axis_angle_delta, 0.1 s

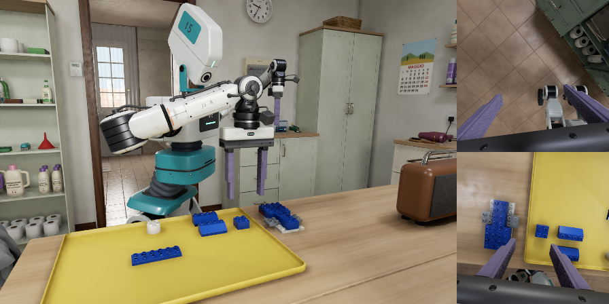R 399 -386 86, 0 0 -100, -78 -62 0, 72. L 368 301 218, 0 -1 -100, 15 -99 1, 128. Base. Camera 570 -1047 315, -31 93 -18, 95 31 1

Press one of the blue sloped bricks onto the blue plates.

right position: -2.2 -3.1 0.1; rotation: -0.39 0.91 -0.13 0.3
left position: 0.0 0.0 0.0; rotation: 0.91 -0.41 0.04 0.1
base: 0.0 0.0 0.0
